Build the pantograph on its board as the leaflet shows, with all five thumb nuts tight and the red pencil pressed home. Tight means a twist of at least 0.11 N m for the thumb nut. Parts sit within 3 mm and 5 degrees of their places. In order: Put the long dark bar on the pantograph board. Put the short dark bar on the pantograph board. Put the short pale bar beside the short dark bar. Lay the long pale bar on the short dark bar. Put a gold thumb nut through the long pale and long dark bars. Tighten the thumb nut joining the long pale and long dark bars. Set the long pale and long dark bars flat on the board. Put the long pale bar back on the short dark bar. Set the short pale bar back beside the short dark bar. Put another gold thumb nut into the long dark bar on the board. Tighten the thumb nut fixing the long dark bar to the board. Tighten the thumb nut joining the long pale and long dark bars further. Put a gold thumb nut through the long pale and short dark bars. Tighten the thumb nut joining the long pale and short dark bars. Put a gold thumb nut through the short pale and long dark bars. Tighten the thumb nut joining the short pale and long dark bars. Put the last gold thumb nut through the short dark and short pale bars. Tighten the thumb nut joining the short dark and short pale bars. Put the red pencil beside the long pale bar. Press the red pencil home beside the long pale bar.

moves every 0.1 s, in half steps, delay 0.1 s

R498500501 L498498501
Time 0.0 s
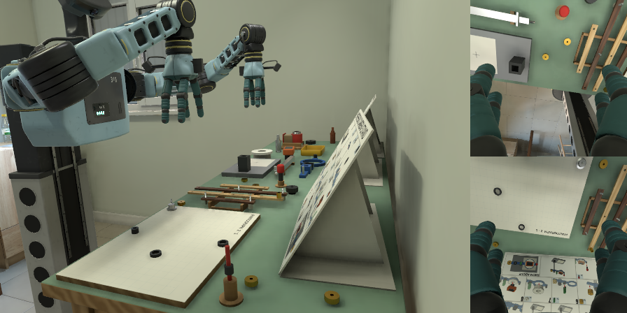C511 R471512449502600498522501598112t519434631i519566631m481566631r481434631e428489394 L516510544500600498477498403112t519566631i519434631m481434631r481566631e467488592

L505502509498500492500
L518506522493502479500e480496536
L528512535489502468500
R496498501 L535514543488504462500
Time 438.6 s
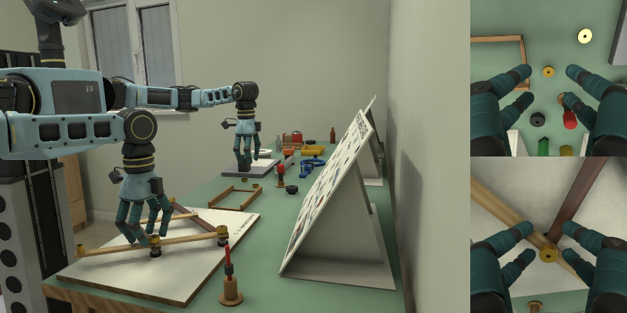C511 R453569413502600498554501584032t519475631i519523631m481525631r481475631e389507368 L508556529500600503543498590036t519526631i519474631m481474631r481526631e452507582

R501498502t500488500i500513500m500511500r500488500
R506494506m500512500
R507494508500478500500m500510500
R504496505500436500500
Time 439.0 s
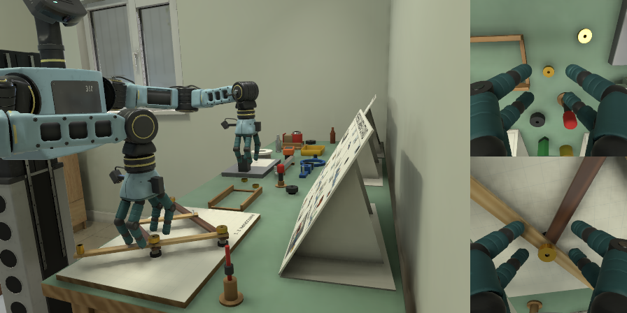C511 R453569413502600498554501584053t519465631i519534631m481534631r481466631e389507369 L508556529500600503543498590036t519526631i519474631m481474631r481526631e452507582

R501498502499396498500e504492501
R498498501499374498500
R498498501499366498500
R498500501498366501500
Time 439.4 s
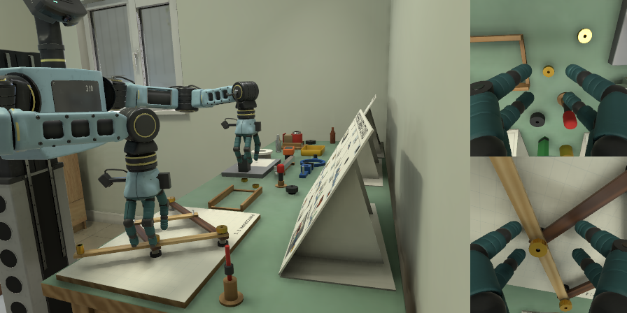C511 R454569414503600499500501600057t519463631i519536631m481537631r481463631e390506369 L508556529500600503543498590036t519526631i519474631m481474631r481526631e452507582

R498500501499366498500
R498500501499366498500
R498498501499366498500
R498498501497366499500
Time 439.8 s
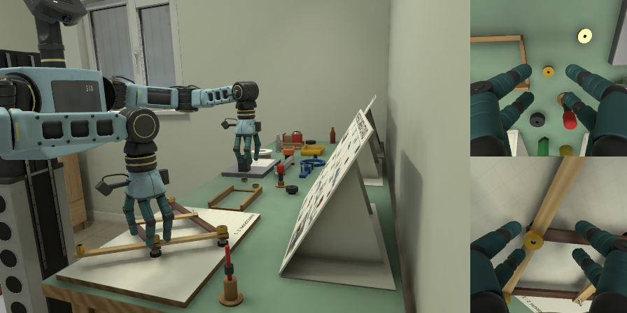C511 R453569414504600501429502570057t519463631i519536631m481537631r481463631e390506369 L508556529500600503543498590036t519526631i519474631m481474631r481526631e452507582

R498498501497366499500e504492501
R498498501499366498500
R498498501499366498500
R498498501499366498500
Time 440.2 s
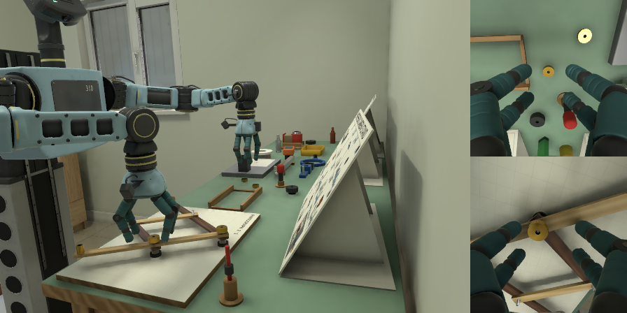C511 R452569414503600503400503500057t519463631i519537631m481537631r481463631e390505369 L508556529500600503543498590036t519526631i519474631m481474631r481526631e452506582

R498498501497366499500
R498498501497366499500
R498498501500366500500
R498500501500364500500
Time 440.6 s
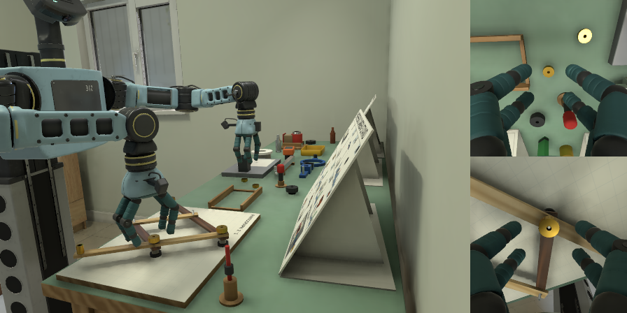C511 R452569413500600503429503429057t519463631i519537631m481537631r481463631e390505369 L508556529500600503543498590036t519526631i519474631m481474631r481526631e452506582

R498500501500366500500e504494501
R498500501499366498500
R498498501499366498500
R498500501499366498500
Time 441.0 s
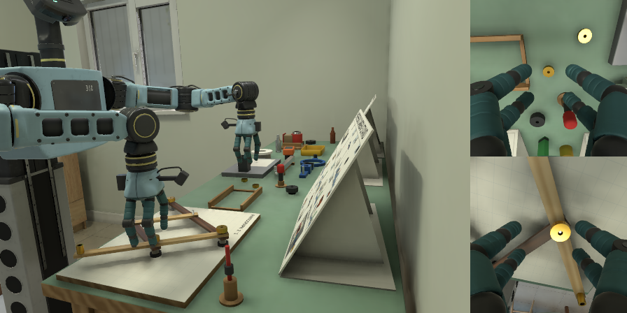C511 R452569412498600502500502400057t519463631i519537631m481537631r481463631e390504369 L508556529500600503543498590036t519526631i519474631m481474631r481526631e452506582

R498500501499366498500
R498500501499366498500
R498498501499366498500
R498498501500366500500e506490500
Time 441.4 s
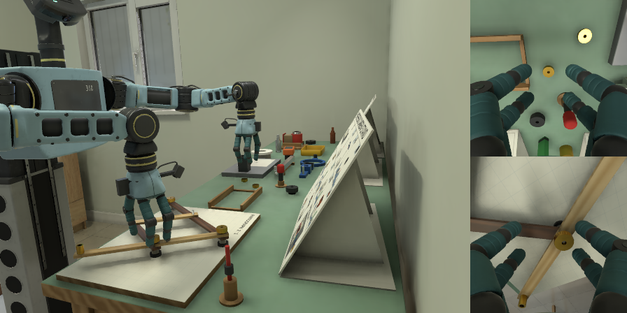C511 R453569412498600500571502430057t519463631i519537631m481537631r481463631e390504369 L508556529500600503543498590036t519526631i519474631m481474631r481526631e452506582

R498498501498366501500
R500498500497366499500
R501498502497386499500t500505500i500495500m500495500r500505500
R503500503500422500500
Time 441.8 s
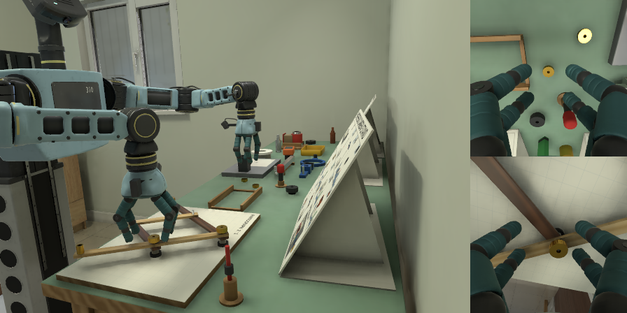C511 R454569412499600498600501500057t519463631i519536631m481537631r481463631e391503369 L508556529500600503543498590036t519526631i519474631m481474631r481526631e452507582

R504502505498456501500t500506500m500495500r500505500
R504502505498474501500t500504499i500493499m500493499r500507499
R504502505497484499500t500504500i500496500m500496500r500505500
Rt500504500i500496500m500495500r500505500
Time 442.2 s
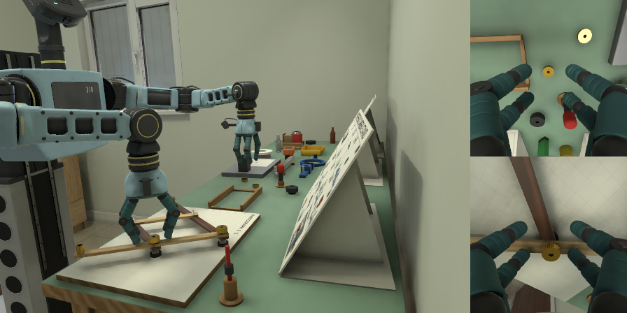C511 R455569413500600497596501529044t519470630i519530631m481530631r481470631e392503369 L508556529500600503543498590036t519526631i519474631m481474631r481526631e452507582

Rt500504501i500496501m500496501r500504501
Rt500501500i500498500m500498500r500502500
Rt500506499i500490498m500491498r500510498
Rt500501500i500499500m500499500r500501500
Rt500504500i500494499m500493499r500507499
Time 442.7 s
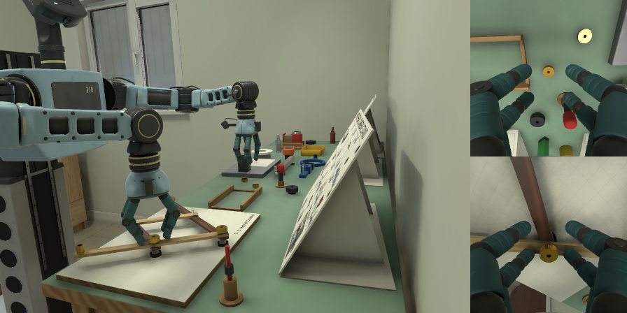C511 R455569414500600497595501531036t519474631i519526631m481526631r481474631e393503369 L508556529500600503543498590036t519526631i519474631m481474631r481526631e452507582

R498500501t500501500i500498500m500498500r500502500
R498502501t500507499i500490498m500490498r500510498
Rt500504501i500497501m500497501r500503501
Rt500503501i500498501m500498501r500503501
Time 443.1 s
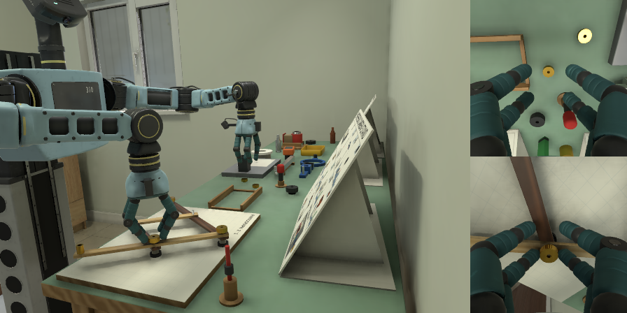C511 R455569414500600497595501531024t519479630i519519630m481519630r481482630e393503369 L508556529500600503543498590036t519526631i519474631m481474631r481526631e452507582

Rt500504501i500499502m500503501r500497501
Rt500505500i500497501
Rt500506500i500496500r500498500
Rt500506500i500495500
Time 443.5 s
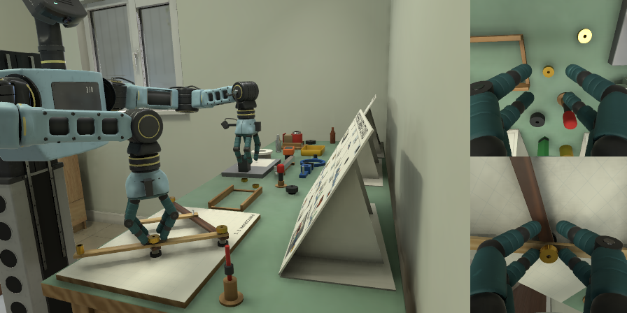C511 R455570414500600497595501531014t519485631i519515631m481520631r481481631e393503369 L508556529500600503543498590036t519526631i519474631m481474631r481526631e452507582

Rt500506500i500495500m500501500
Rt500506500i500495500
Rt500506500i500495500
Ri500495500
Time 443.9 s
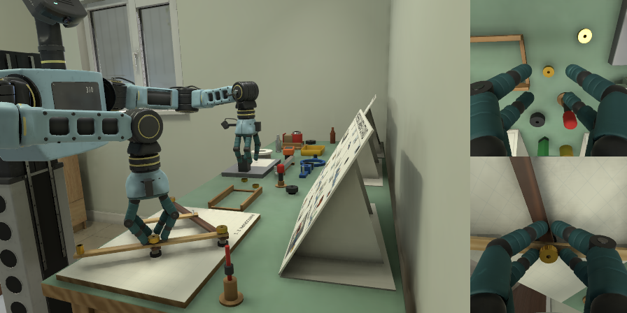C511 R455570414500600497595501531001t519493631i519510631m481521631r481481631e393503369 L508556529500600503543498590036t519526631i519474631m481474631r481526631e452507582

Rt500501500m500499500r500501500
Rt500506497i500491496m500490497r500510497
Rt500512494i500483491m500481494r500518494
Rt500516491i500478487m500477491r500523490
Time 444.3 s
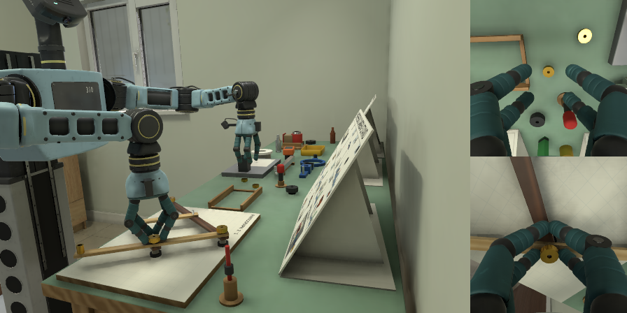C511 R455570414500600497595501531000t519495631i519507631m481518630r481484631e393503369 L508556529500600503543498590036t519526631i519474631m481474631r481526631e452507582

Rm500479491
hold
hold
R501498502500516500500
R503498503500532500500
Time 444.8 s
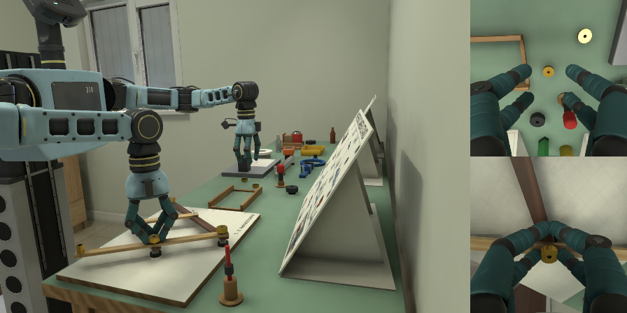C511 R455570414500600497595501531000t519496630i519506631m481517630r481484630e393503369 L508556529500600503543498590036t519526631i519474631m481474631r481526631e452507582

R505498503500546500500
R507498502500550500500
R506498500500550500500
R506498500500550500500
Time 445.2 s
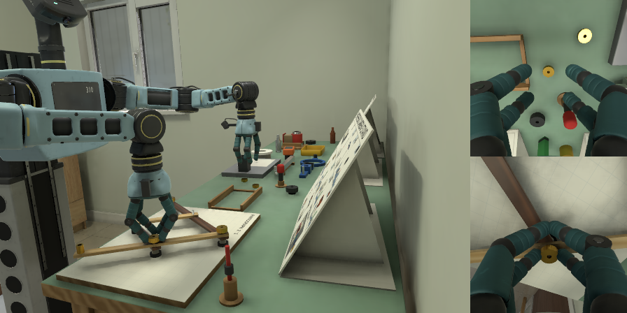C511 R456570414499600497600501506000t519496630i519506631m481517630r481484630e394504370 L508556529500600503543498590036t519526631i519474631m481474631r481526631e452507582

R506498500500550500500
R508498499500550500500
R508500498499550498500
R506500498499550498500
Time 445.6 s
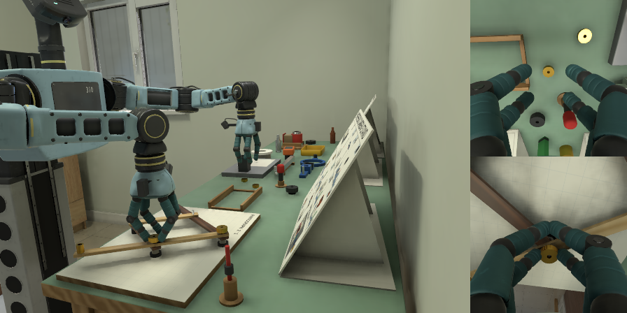C511 R457570414498600497598502480000t519496630i519506631m481517630r481484630e395504370 L508556529500600503543498590036t519526631i519474631m481474631r481526631e452507582

R505500496499550498500
R505498496500550500500
R505498496500550500500
R505498496500550500500
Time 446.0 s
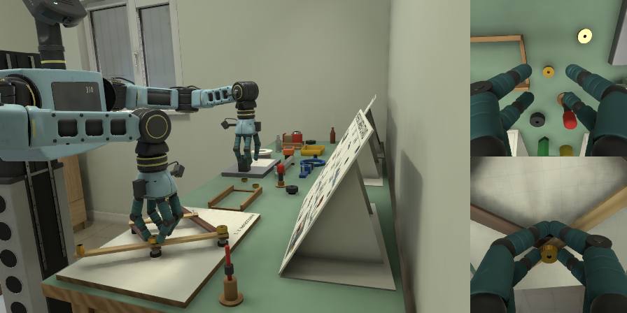C511 R458570413497600498586501449000t519496630i519506631m481517630r481484630e395505371 L508556529500600503543498590036t519526631i519474631m481474631r481526631e452507582

R505498496500550500500e505496503
R505498496500550500500
R504498494499550498500
R504500494499550498500
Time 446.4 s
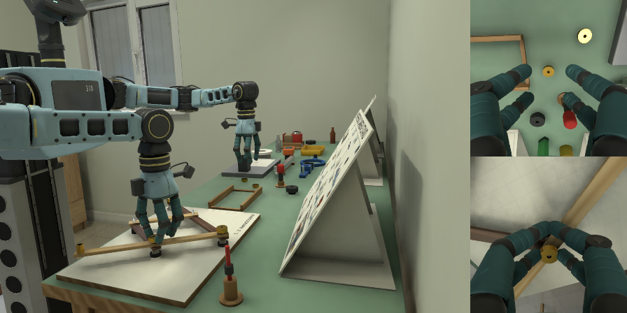C511 R459570412497600499570502429000t519496630i519506631m481517630r481484630e396505371 L508556529500600503543498590036t519526631i519474631m481474631r481526631e452506582

R502498493499550498500
R502498493500550500500
R500500494500550500500
R500500494500550500500
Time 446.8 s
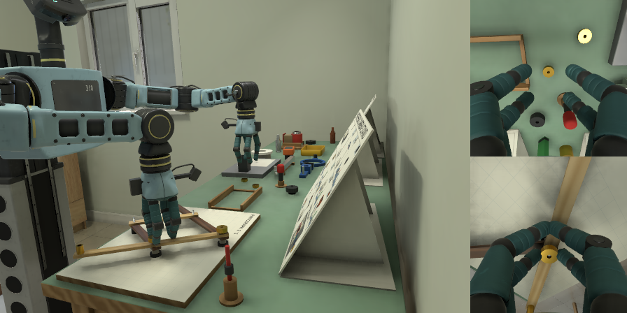C511 R460570411497600500543501410000t519496631i519506631m481517630r481484630e396505371 L508556529500600503543498590036t519526631i519474631m481474631r481526631e452506582

R500500494500550500500
R499500492500550500500
R499500492500550500500
R499500492500552500500
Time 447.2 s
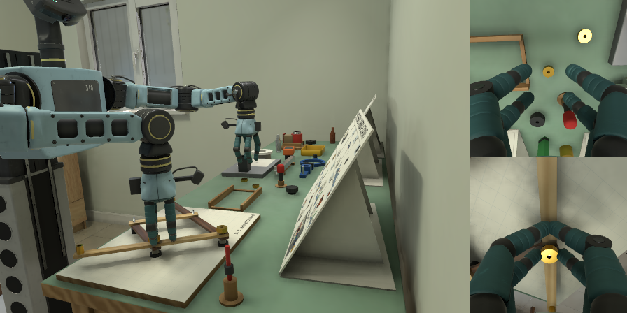C511 R460570410497600501519501402000t519496631i519506631m481517630r481485630e395505371 L508556529500600503543498590036t519526631i519474631m481474631r481526631e452506582

R499500492500552500500
R499498490500550500500
R497498490500550500500
R497498490500548500500
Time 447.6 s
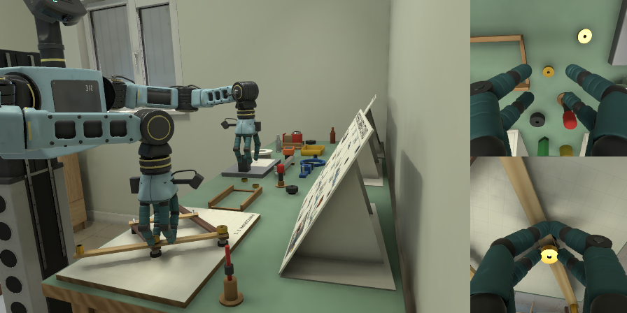C511 R459570409498600502489501401000t519496630i519506631m481517630r481484630e395506370 L508556529500600503543498590036t519526631i519474631m481474631r481526631e452506582

R498498494500534500500e502494499
hold
R496498501498506501500
R496498501
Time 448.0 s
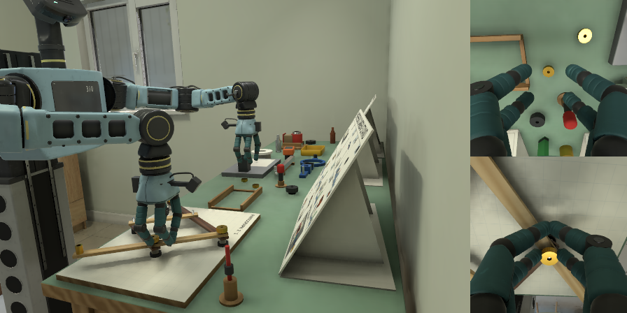C511 R460570408498600502468502405000t519496630i519506631m481517630r481485630e394505370 L508556529500600503543498590036t519526631i519474631m481474631r481526631e452507582

hold
hold
R495498497500516500500
R494498496500532500500
R494498494500546500500
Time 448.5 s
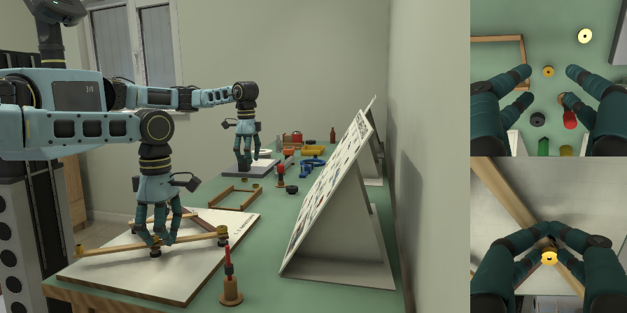C511 R459570407498600502466501406000t519496630i519506631m481517630r481485630e394505370 L508556529500600503543498590036t519526631i519474631m481474631r481526631e452507582

R492498494500550500500
R492498494500550500500
R492498494500550500500
R492498494500550500500
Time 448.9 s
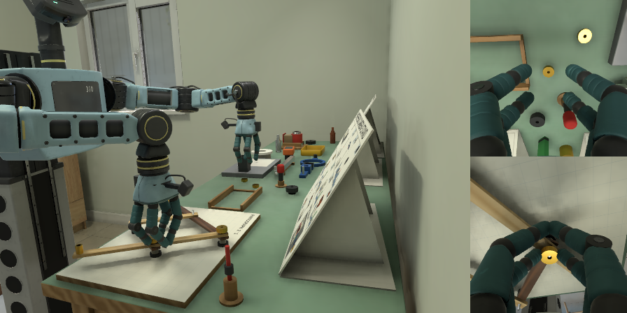C511 R458570407498600502442501419000t519496630i519506631m481517630r481485630e393505370 L508556529500600503543498590036t519526631i519474631m481474631r481526631e452507582

R491498497500550500500
R489498497500550500500
R489500499500550500500
R487500500500550500500
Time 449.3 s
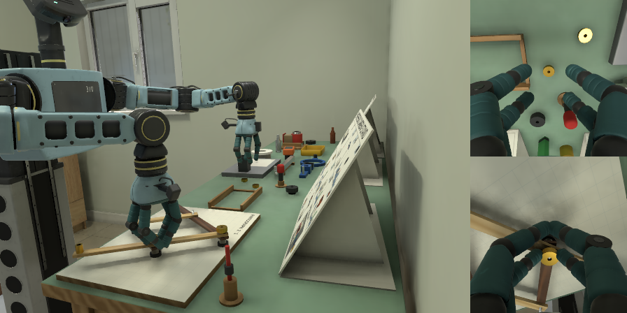C511 R458569406499600503421501439000t519496630i519506631m481517630r481485630e392505369 L508556529500600503543498590036t519526631i519474631m481474631r481526631e452507582

R488500502500550500500
R488500502501550502500
R489500504501548502500
R489500506501534502500
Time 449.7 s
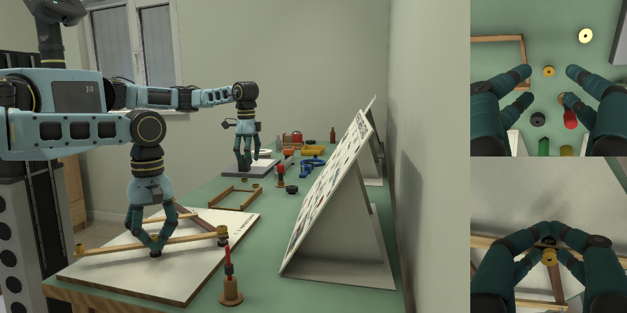C511 R457570405500600503407501464000t519496630i519506631m481516630r481485630e390505369 L508556529500600503543498590036t519526631i519474631m481474631r481526631e452507582

R492500509500518500500
R494500508
hold
hold
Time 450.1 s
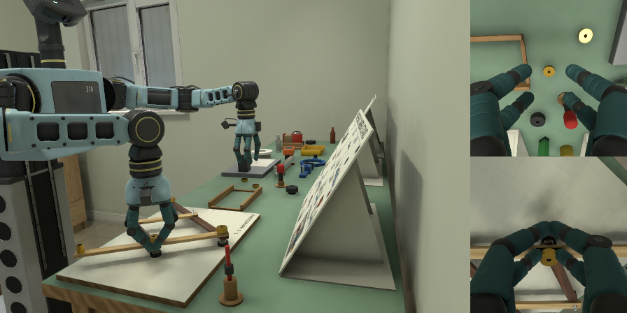C511 R456570405500600503402501479000t519496630i519506631m481515630r481485630e390505368 L508556529500600503543498590036t519526631i519474631m481474631r481526631e452507582

Rt500511494i500482490m500484493r500518492
Rt500498498i500496496m500494497r500507497
Rt500484501i500512500m500505501r500495500
Rt500480501i500519501m500509501r500491501
Rm500510501r500491500
